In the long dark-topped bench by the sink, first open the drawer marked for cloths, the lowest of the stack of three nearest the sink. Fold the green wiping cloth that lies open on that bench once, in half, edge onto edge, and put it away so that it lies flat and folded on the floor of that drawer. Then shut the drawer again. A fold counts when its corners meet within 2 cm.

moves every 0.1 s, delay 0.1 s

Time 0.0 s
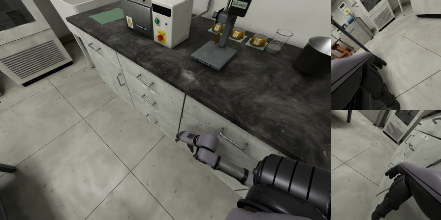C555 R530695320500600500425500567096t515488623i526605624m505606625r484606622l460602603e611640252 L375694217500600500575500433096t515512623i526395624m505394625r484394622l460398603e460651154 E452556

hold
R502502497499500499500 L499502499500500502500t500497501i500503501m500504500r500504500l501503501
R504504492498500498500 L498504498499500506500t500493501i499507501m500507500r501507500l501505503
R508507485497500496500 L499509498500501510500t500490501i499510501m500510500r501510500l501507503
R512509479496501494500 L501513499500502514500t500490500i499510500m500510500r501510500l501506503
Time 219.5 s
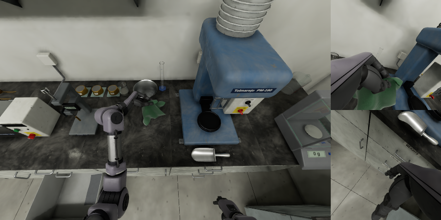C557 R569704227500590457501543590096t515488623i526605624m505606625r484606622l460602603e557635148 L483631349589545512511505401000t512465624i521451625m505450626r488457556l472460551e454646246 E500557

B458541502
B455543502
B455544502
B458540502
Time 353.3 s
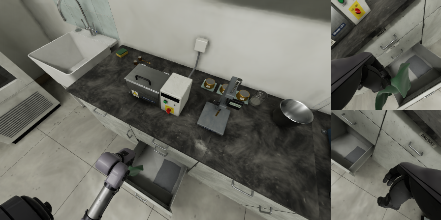C557 R556704195479590463543543579041t515519624i523575625m505575625r489540566l473538559e508635132 L450694286485596477453473416000t514461624i521450626m505452625r488457555l472460551e418647202 E529557

hold
hold
hold
hold
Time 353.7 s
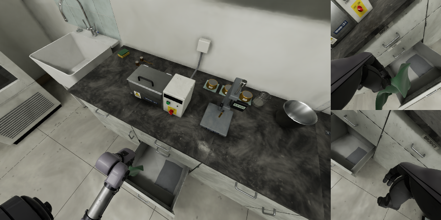C557 R556704195479590463543543579041t515519624i523575625m505575625r489540566l473538559e508635132 L450694286485596477453473416000t514461624i521450626m505452625r488457555l472460551e417647202 E529557

hold
hold
hold
hold
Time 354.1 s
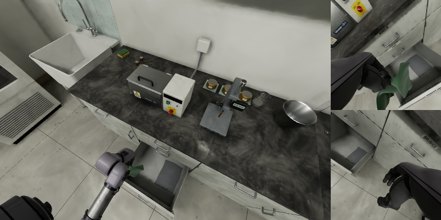C557 R556704195479590463543543579041t515519624i523575625m505575625r489540566l473538559e508635132 L450694286485596477453473416000t514461624i521450626m505452625r488457555l472460551e417647202 E529557

hold
hold
R500501500
R500504500e500504500 L500504500e500504500
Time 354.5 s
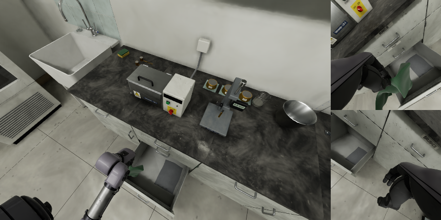C557 R556704195479590463543543579041t515519624i523575625m505575625r489540566l473538559e508635132 L450694286485596477453473416000t514461624i521450626m505452625r488457555l472460551e417647202 E529557

R500509500e500509500 L500509500e500509500
R500514500e500515500 L500515500e500515500
R500519500e500519500 L500519500e500519500
R500524500e500522500 L500524500e500521500
